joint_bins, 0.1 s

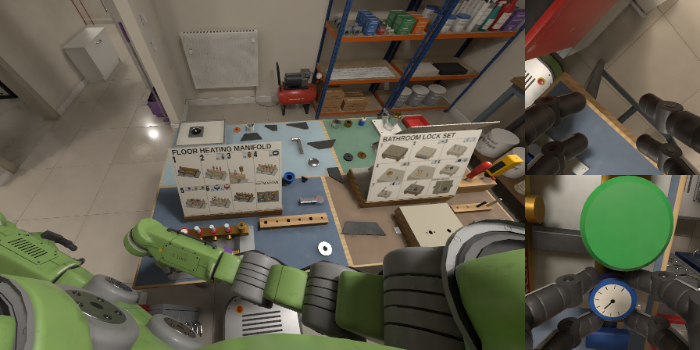R joints -66 24 21 49 141 116 20, 297 281 86, 0 0 -100, -99 -12 0, 18, tips 20 -16 145, 18 17 145, -18 17 145, -18 -15 145. L joints 59 -16 81 46 123 144 -72, 297 559 218, 0 0 -100, 72 69 0, 40, tips 18 28 147, 18 -28 146, -18 -28 146, -18 28 147. Torso joints 848. Base. Head -6 54. Camera 104 -4 844, 58 -6 -81, -10 -99 0

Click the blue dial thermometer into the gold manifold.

128 128 128 128 128 128 128 44 128 126 128 128 130 128 128 130 128 128 126 128 128 128 128 128 128 128 128 81 128 128 128 128 128 128 128 128 128 128 128 128 128 128 128 128 128 128
